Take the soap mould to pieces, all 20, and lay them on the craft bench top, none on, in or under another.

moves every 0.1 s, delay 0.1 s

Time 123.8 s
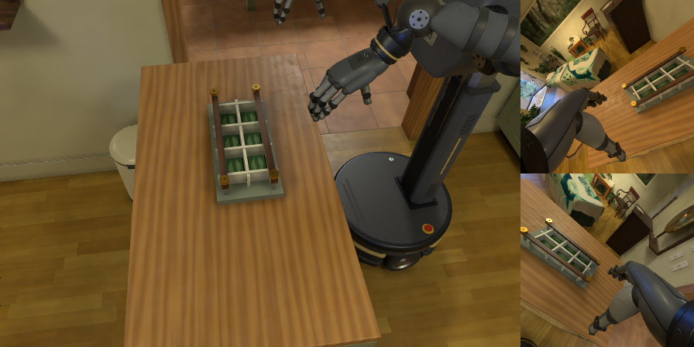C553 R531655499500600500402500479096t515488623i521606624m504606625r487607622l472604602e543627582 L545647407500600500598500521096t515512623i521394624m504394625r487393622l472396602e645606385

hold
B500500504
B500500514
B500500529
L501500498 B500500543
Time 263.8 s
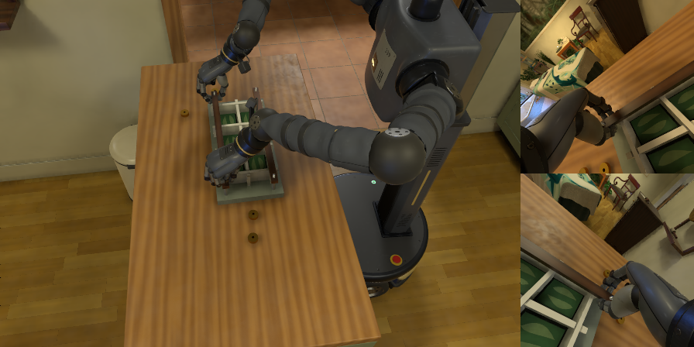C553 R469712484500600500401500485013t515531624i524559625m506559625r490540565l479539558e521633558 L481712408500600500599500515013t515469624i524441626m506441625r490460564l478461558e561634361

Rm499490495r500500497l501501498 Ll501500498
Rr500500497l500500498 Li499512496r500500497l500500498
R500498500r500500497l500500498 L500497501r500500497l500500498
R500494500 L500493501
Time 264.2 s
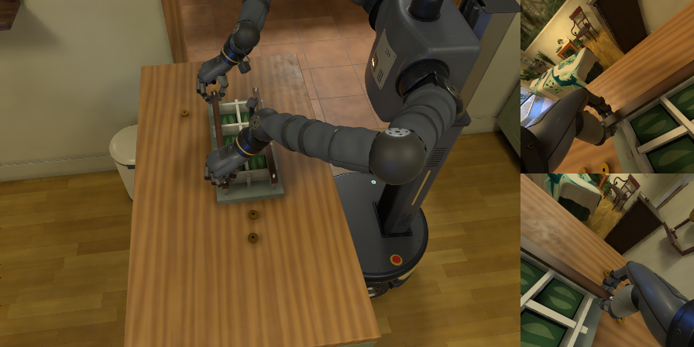C553 R469712484500600500401500486012t515532624i524559626m506559625r490540561l479540555e521633558 L481712408500600500599500515012t515469624i523441625m507441626r490460561l479460555e561634361

R501489500r500501497l500501498 L500488501r500499498l500499498
R501483500 L500482501
R500479500 L499478500
R493483494500500499500r500501499l500501499 L492482494r500499499l500499498
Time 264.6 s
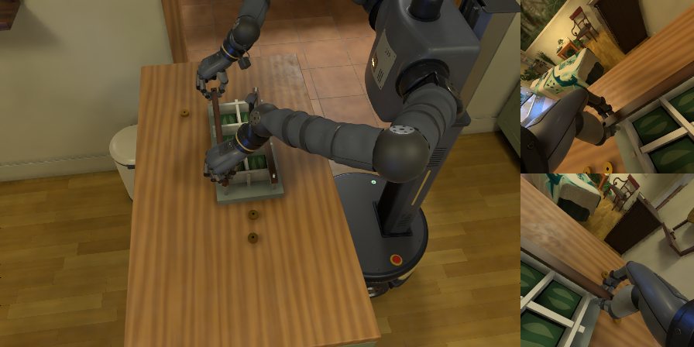C553 R469707484500600500401500486012t515532624i524559626m506559625r490541557l479540553e522631559 L481707408500600500599500515012t515469624i524441626m507441626r490460558l479459553e563632361

R483492485 L482490487
R473503478 L473501479
R467511474r499501499l500501499 L468511473r499499499
R467516474500501500500 L466517472500501500500
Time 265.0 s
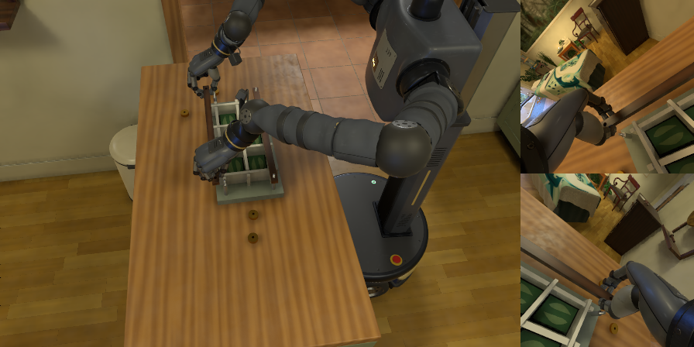C553 R462703478501600500401501486012t515532624i524559626m506559625r490542557l478541552e520632552 L474702403500600500599500515012t515469624i525442626m507441626r490459557l478458551e562631362

R469518475 L467519474
R471521476 L469520476
R472524477 L471522478
R476524481 L475522482
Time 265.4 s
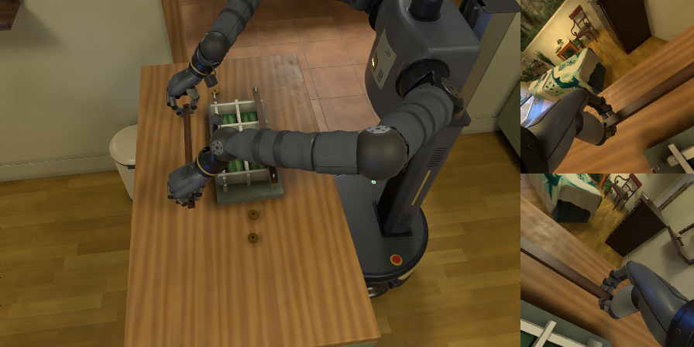C553 R448711467501600500401502486012t515532624i524559626m506559625r490542556l478542551e515643536 L459711391501600500599499514012t515469624i525442626m507441626r490458556l478458551e554637365

R481521486 L479521487e482512511
R489513492 L488513493e488504509
L496504498e495501504
Le500499501
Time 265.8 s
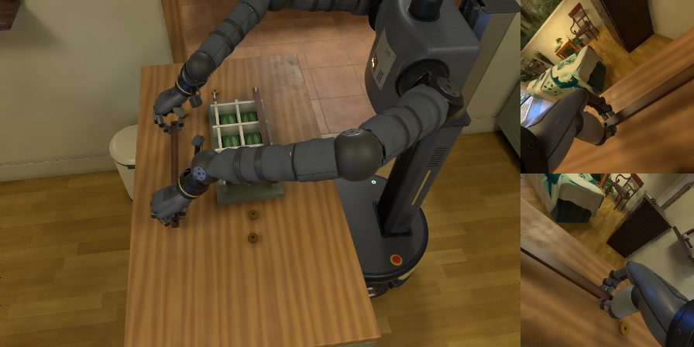C553 R440720460502600500401502487012t515532624i524559626m506559625r490542556l478542551e514653525 L450720385501600500599499514012t515469624i525442625m507441626r490458556l478458551e547642369

hold
L500499501
hold
hold
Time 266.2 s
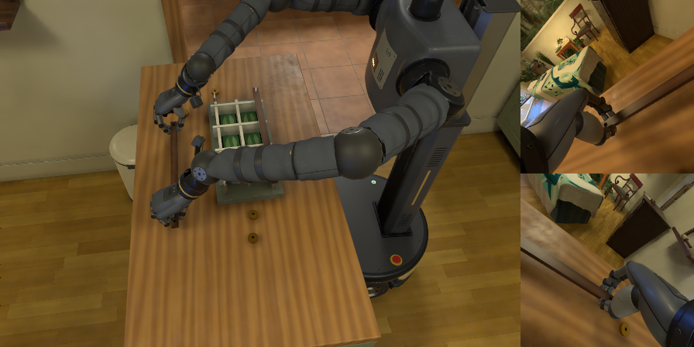C553 R440720460501600500401501487012t515532624i524559626m506559625r490542556l478542551e514653525 L450720384500600500599500514012t515469624i525442625m507441626r490458556l478458551e547642369

L500499501
hold
L500500501
hold
